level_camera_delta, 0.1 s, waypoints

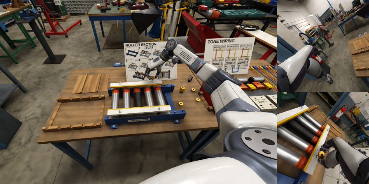R 94 497 611, 0 100 0, -100 0 -9, 24, tips 15 27 124, 24 66 125, 6 66 125, -10 42 56, -22 42 51. L -530 172 88, -19 91 38, 41 42 -81, 96, tips 15 12 123, 21 -106 124, 4 -106 125, -13 -107 122, -28 -104 102. Base. Camera 656, 0 72 69, 100 0 0

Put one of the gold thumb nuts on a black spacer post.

R502504497500500500485t501509498i499497499m500494498r500499500l501499501 L500500500500500500500 B500501500
